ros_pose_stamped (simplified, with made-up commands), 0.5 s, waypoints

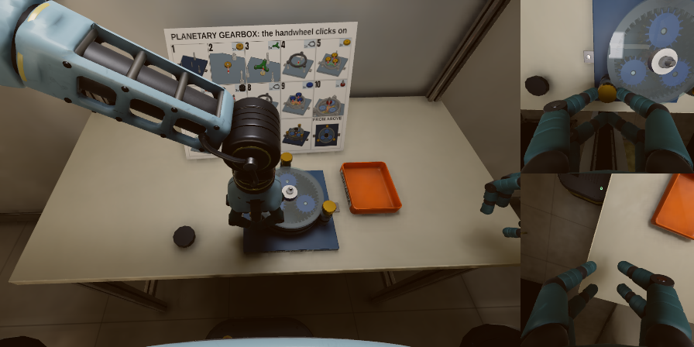R 300 -432 137, 0 0 -100, 94 35 0, 27, tips 19 -22 131, 19 22 131, -19 22 131, -19 -22 131. L 326 0 97, 0 0 -100, 3 -100 0, 19, tips 19 18 131, 19 -18 131, -19 -4 126, -19 6 127. Base. Head -1 56. Camera 125 -4 536, 56 -1 -83, -2 -100 0
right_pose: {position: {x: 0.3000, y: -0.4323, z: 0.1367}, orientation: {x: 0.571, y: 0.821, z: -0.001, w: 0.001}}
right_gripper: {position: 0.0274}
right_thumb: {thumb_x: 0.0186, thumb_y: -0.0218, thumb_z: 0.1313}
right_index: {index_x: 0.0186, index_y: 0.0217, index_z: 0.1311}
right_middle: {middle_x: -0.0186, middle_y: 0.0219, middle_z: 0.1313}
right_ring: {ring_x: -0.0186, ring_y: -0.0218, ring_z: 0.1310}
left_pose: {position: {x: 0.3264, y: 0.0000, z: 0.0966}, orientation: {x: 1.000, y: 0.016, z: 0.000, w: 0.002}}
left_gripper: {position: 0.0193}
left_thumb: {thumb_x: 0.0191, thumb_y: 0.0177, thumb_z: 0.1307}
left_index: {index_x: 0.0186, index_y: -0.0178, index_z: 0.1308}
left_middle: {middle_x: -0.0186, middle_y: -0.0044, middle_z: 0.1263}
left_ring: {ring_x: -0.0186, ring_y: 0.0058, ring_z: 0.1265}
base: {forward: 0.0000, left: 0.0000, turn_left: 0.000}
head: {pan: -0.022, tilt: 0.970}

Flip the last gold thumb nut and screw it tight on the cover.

right_pose: {position: {x: 0.3000, y: -0.4320, z: 0.1368}, orientation: {x: 0.571, y: 0.821, z: -0.002, w: 0.001}}
right_gripper: {position: 0.0272}
right_thumb: {thumb_x: 0.0187, thumb_y: -0.0219, thumb_z: 0.1313}
right_middle: {middle_x: -0.0186, middle_y: 0.0222, middle_z: 0.1311}
right_ring: {ring_x: -0.0186, ring_y: -0.0217, ring_z: 0.1315}
left_pose: {position: {x: 0.3399, y: 0.0199, z: 0.0969}, orientation: {x: 0.809, y: -0.588, z: 0.001, w: 0.003}}
left_gripper: {position: 0.0043}
left_thumb: {thumb_x: 0.0181, thumb_y: -0.0053, thumb_z: 0.1197}
left_index: {index_x: 0.0186, index_y: 0.0153, index_z: 0.1118}
left_middle: {middle_x: -0.0186, middle_y: 0.0136, middle_z: 0.1153}
left_ring: {ring_x: -0.0186, ring_y: -0.0122, ring_z: 0.1155}
base: {forward: -0.0003, left: 0.0005, turn_left: 0.000}
head: {pan: -0.011, tilt: 0.966}
